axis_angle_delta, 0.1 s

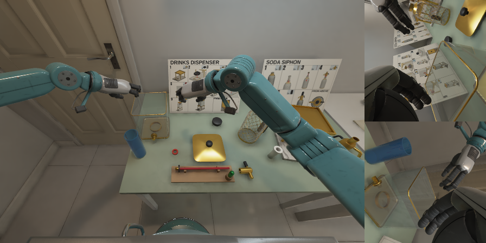R 547 -35 1018, 54 -1 -84, 7 100 3, 36, tips 15 21 124, 21 72 125, 4 73 125. L 592 226 1002, 57 3 -82, -17 98 -8, 48, tips 15 -15 125, 21 -77 125, 4 -80 125. Base. Head 0 50. Camera 141 0 1369, 64 0 -77, 0 -100 0

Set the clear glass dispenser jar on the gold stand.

right position: 2.5 4.7 -0.7; rotation: -0.15 -0.44 0.88 3.4; gripper: 3.7; thumb: 0.0 0.0 0.0; index: 0.0 0.0 0.0; middle: 0.0 0.0 0.0
left position: 0.3 -0.5 -1.0; rotation: 0.59 0.00 -0.81 6.8; gripper: 4.0; thumb: 0.0 -0.2 0.0; index: 0.0 0.5 0.0; middle: 0.0 0.5 0.0
